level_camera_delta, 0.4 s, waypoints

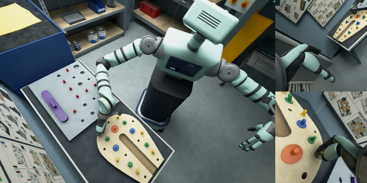R -105 751 193, 0 100 0, -38 0 -92, 4, tips 12 30 105, 18 45 106, 4 48 106. L 512 472 113, 0 100 0, 71 0 70, 81, tips 13 10 103, 18 -89 104, 3 -90 105. Base. Camera 794, 11 84 54, 99 -13 0

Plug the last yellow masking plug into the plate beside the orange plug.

R500498500500500500496t500510497i499496499m500493497 L500500500 B500500500
